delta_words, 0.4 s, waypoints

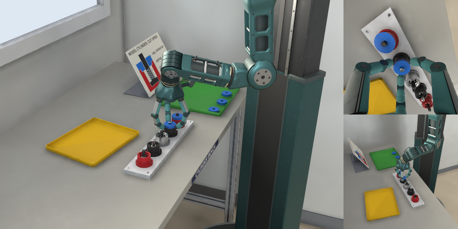R -3 701 1347, 0 100 0, 13 0 -99, 44, tips 0 -29 151, 29 16 152, -26 15 151. Base. Camera 1576, 0 45 90, 100 -1 0

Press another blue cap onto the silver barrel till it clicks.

R right 16 up 38 away 23 cw 4 open 4t500496501i499500501m498501501 B500500500
